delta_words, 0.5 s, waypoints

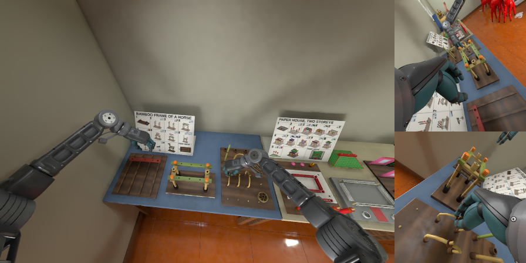R 191 760 314, 0 100 -1, -100 0 9, 8, tips 15 33 124, 24 56 126, 6 56 125, -10 40 66. L -267 573 368, -1 100 0, -100 -1 0, 36, tips 15 -21 125, 24 -72 125, 6 -72 125, -10 -40 66. Base. Camera 855, 0 76 65, 100 0 0

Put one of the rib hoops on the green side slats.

R up 14 close 8t500506499i499499499m500498499r500500495 L right 0 close 1t500500500i500500500m500500500r500500499
